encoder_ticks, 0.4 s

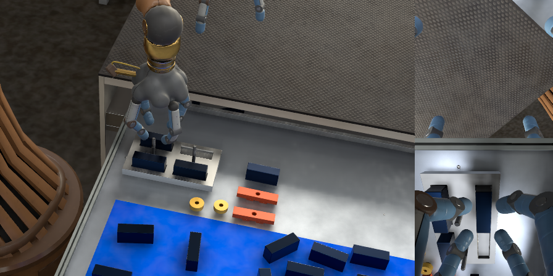R joints -59 85 106 108 100 76 76, 635 -163 74, 0 0 -100, 60 80 0, 51, tips 0 -35 179, 36 0 179, 0 36 178, -36 0 178. L joints 32 113 -104 102 -70 72 -26, 671 94 276, 0 0 -100, 0 -100 0, 195, tips 0 110 179, 110 0 179, 0 -110 179, -110 0 179. Torso joints 434. Camera 1051 -1281 1147, -19 71 -68, 94 33 8
1380,3019,3254,3273,3183,2914,2912,51,0,-35,179,36,0,179,0,36,178,-36,0,178,2418,3330,861,3211,1251,2870,1749,195,0,110,179,110,0,179,0,-110,179,-110,0,179,434

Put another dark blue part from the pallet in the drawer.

1381,3015,3258,3270,3188,2911,2912,52,0,-35,179,36,0,179,0,36,178,-36,-1,178,2418,3330,861,3211,1251,2870,1749,195,0,110,179,110,0,179,0,-110,179,-110,0,179,434
